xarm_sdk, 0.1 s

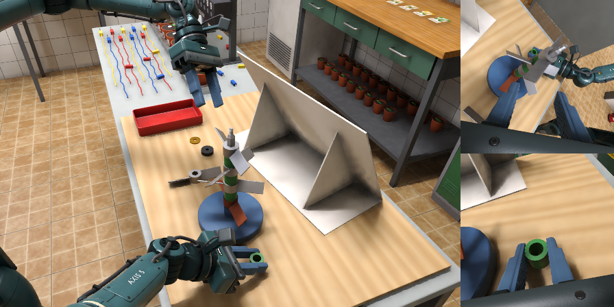R 608 65 31, 81 30 -50, 34 -94 0, 26. L 524 294 268, 23 -71 -67, -66 -62 43, 47. Camera 525 -356 656, 5 77 -63, 100 -6 0
right.set_servo_cartesian([607.8, 65.1, 31.3, -179.6, -59.9, 19.8])
right.set_gripper_position(197)
left.set_servo_cartesian([523.6, 294.2, 267.6, 147.3, -37.5, -25.3])
left.set_gripper_position(362)

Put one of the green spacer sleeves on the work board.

right.set_servo_cartesian([607.9, 64.9, 31.4, -179.6, -59.9, 19.9])
right.set_gripper_position(3)
left.set_servo_cartesian([531.9, 278.5, 263.9, 151.7, -44.8, -34.2])
